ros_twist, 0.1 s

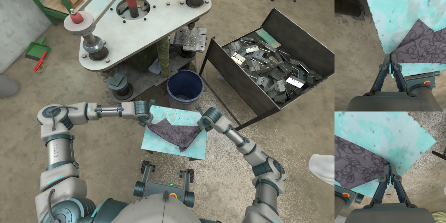R 523 -155 518, -1 2 -100, 59 -81 -3, 2. L 487 161 552, 1 -2 -100, -25 -97 2, 1. Base. Head 10 69. Camera 281 10 1350, 35 6 -93, 17 -98 0

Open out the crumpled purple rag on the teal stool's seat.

right_twist: {linear: {x: 0.032, y: -0.008, z: 0.149}, angular: {x: 0.18, y: -0.10, z: 0.47}}
right_gripper: {position: 0.000}
left_twist: {linear: {x: 0.050, y: -0.008, z: 0.129}, angular: {x: -0.15, y: -0.15, z: -0.65}}
left_gripper: {position: 0.000}
cmd_vel: {linear: {x: 0.000, y: 0.000}, angular: {z: 0.00}}
head: {pan: 0.00, tilt: 0.00}
